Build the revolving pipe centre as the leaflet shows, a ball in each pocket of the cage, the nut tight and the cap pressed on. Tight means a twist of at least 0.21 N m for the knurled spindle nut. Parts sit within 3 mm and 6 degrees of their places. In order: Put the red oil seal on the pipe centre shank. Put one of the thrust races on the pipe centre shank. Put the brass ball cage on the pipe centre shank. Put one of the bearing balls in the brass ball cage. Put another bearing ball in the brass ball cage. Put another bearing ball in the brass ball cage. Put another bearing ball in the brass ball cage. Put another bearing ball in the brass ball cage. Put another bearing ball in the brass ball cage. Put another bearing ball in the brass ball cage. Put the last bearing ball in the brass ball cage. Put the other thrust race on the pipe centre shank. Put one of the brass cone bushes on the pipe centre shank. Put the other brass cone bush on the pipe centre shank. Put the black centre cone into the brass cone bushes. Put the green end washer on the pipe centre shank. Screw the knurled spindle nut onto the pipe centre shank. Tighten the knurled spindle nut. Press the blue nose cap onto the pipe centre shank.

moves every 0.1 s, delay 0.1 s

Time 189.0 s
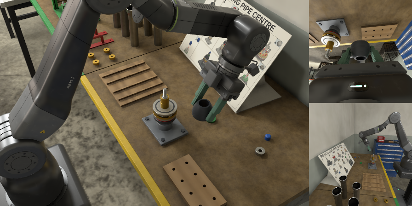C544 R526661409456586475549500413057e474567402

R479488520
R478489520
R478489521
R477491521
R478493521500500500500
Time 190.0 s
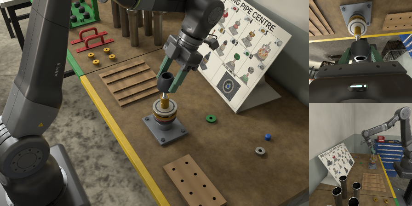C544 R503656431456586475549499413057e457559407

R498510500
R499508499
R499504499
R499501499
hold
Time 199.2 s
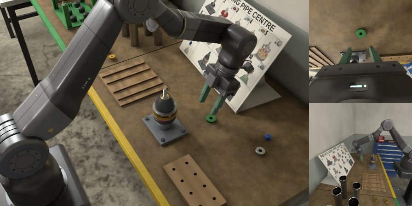C544 R538689438467593482549500413053e484583419

R506519501500500499507
R503513501
R500506500
hold
hold
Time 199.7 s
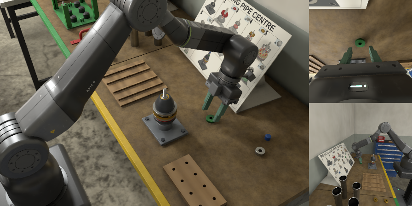C544 R540696439468593481549499413050e488589422

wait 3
R500501499
R501504500
R500505500500500500503
R499505500
R499505500
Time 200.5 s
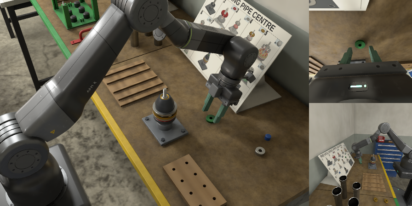C544 R540698439468593481549499413050e488590422

R499505499
R499504499500500500494
R499503500
R499502500500500500493
R499502500
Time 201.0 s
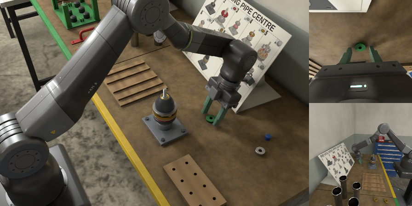C544 R540701439468593481549499413046e489591423

hold
hold
R499500499
R499500499501500499503
hold
R499500500500500500500
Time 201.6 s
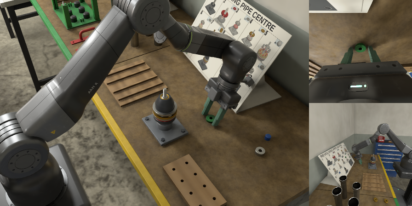C544 R540702439469593482549500413046e489591422

hold
R499499500500500500503
R500499499500500500496
hold
R499500499
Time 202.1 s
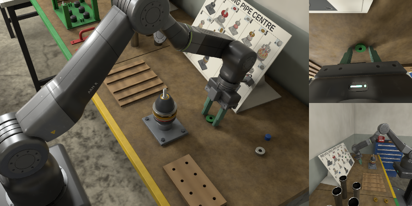C544 R540702439468593482549499413046e489591423

hold
hold
R499499500500500500475
hold
hold
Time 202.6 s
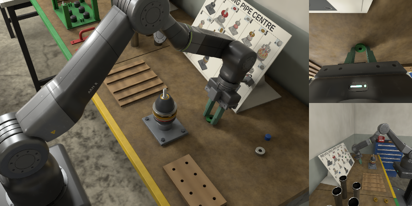C544 R540702439468593481549499413032e489591423

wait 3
R499493499
R498486498
R497478498
R496472499
R493470499
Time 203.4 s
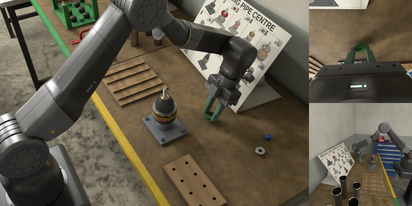C544 R540696439468593482549499413032e487588421

R491472498
R489473497
R488473497
R487473497
R487474497
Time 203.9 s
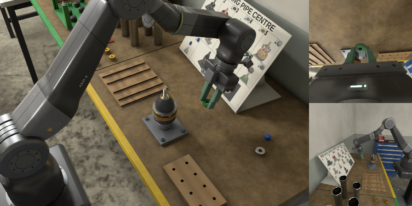C544 R534680437469593482549499413032e478576417

R485474497
R484474498
R484475498
R483477497
R481477496
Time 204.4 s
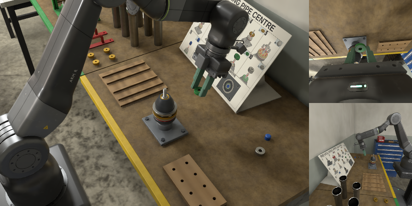C544 R527667436469593482549499413032e471569413

R479478496
R478480495
R477483495
R475487494
R473491494
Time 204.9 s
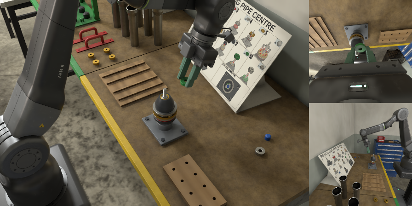C544 R516656434469593482549499413032e460560408

R472497494
R473502494
R481507496
R489509498
R495508499
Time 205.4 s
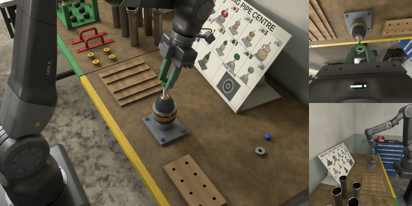C544 R503656431469593482549499413032e450555403

R498505500
R500503500
R500502499
hold
hold
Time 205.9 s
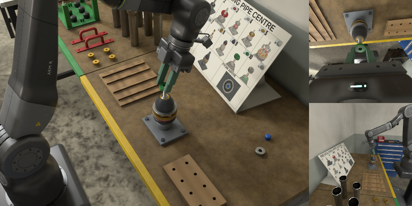C544 R502659431468593482549499413032e451555404

hold
R499499500
R500500500
hold
R499500500
R498501500
hold
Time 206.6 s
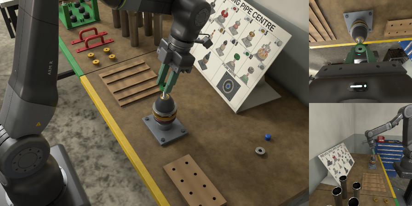C544 R502660431468593482549499413032e451556404

R499501499
hold
R499501499
R499501500
R499502500
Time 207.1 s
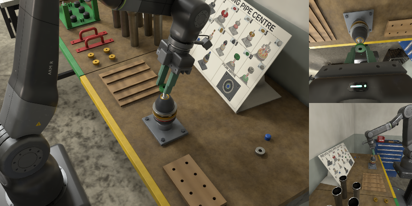C544 R502661431468593482549499413032e452556404

R499502500
R499503499
R500504499
R500504499
R499504499
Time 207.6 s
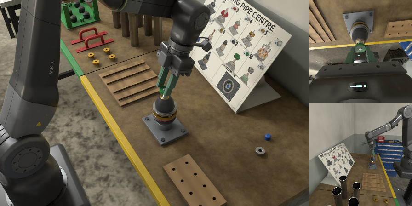C544 R502663431468593482549499413032e452556405

R499503499
R499503499
R499504499
R499504500
R499504500
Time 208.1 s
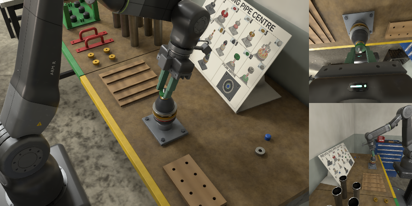C544 R502665431468593482549499413032e453557406

R499504499
R499503499
R499502499
R499502499
hold
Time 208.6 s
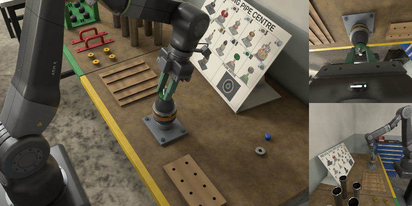C544 R502667431468593482549499413032e454558407

R499501499
hold
R500501499
hold
R499502500
hold
R499499499
hold
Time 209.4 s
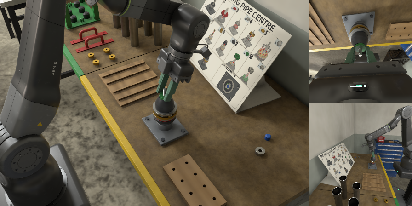C544 R502668431468593482549499413032e455558407

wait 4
R499500500500500500514
R499500500500500500512
hold
hold
hold
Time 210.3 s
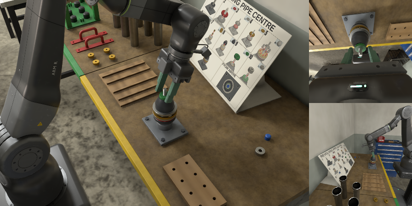C544 R502668431468593481549499413043e455558407

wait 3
R501492500
R504485501500500500505
R511481503501499499500
R519481505501498498500
R524485503501496498500
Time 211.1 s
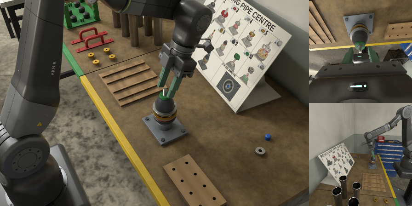C544 R505663432469593482549500413044e454557406

R527492500502494498497
R529499494503492497500
R529504489503490497500
R527507486503490497500
R527509486503490496500
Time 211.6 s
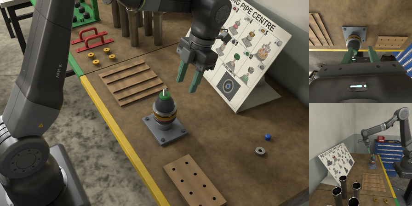C544 R520660431475595482560501420046e460560407

R526511486503490496500
R525512485503490496500
R525511485503490496500
R525511485503489496500
R525512485503489497500
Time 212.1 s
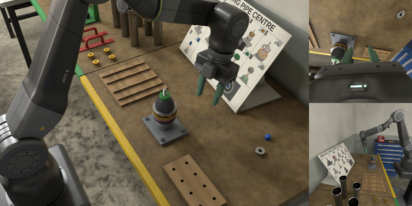C544 R536666423485598484576501435046e469565405

R524512486503490497500
R524513486503490497500
R524513486504490497500
R524513487504490497500
R525512487503490497500
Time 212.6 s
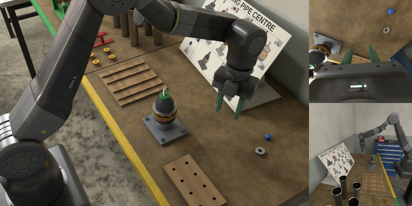C544 R549673416492599488586501450046e476569403

R524513488503490497500
R523514489504490498500
R522516489504490498500
R522517489503491498500
R522518490503491498500
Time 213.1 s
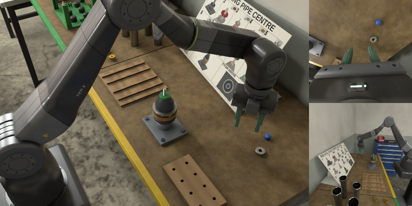C544 R563681410497600494595501467046e486576400

R521520491503492498500
R517523491503494498500
R513524494502495499500
R507521497
R503516499
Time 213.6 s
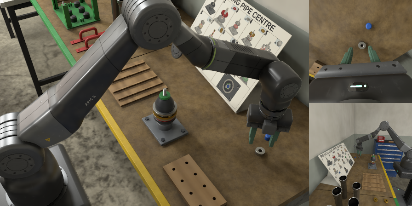C544 R574695405500600499598500481046e497587399

R499508499500500499500
hold
hold
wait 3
R499499501
hold
